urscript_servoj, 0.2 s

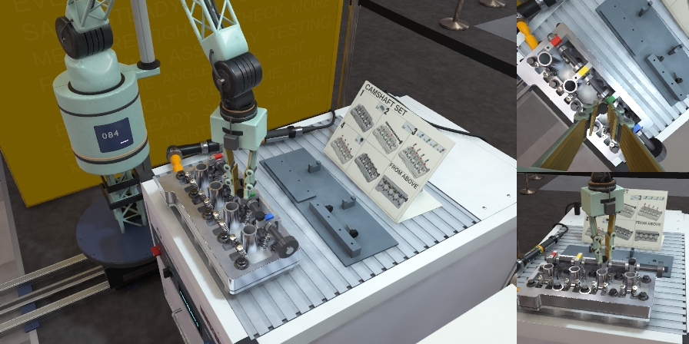R joints -15 39 106 0 35 -114, 753 199 198, 0 0 -100, 77 64 0, 24. Torso joints 143. Camera 1572 -217 995, -67 39 -63, 50 87 0
servoj([-0.2672, 0.6824, 1.8517, 0.0056, 0.6086, -1.9976])
rq_move(220)
set_torso([0.143])

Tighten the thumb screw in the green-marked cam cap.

servoj([-0.2671, 0.6820, 1.8527, 0.0064, 0.6067, -1.6270])
rq_move(254)
